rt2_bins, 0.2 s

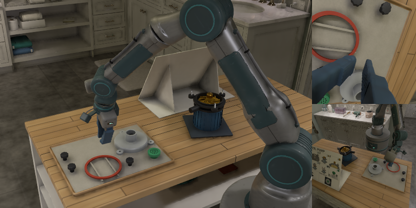R 520 345 101, 30 -1 -96, 96 1 30, 17. Camera -511 624 805, 80 -37 -48, -41 -91 2

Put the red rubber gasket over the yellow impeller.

0 127 141 111 128 127 138 206
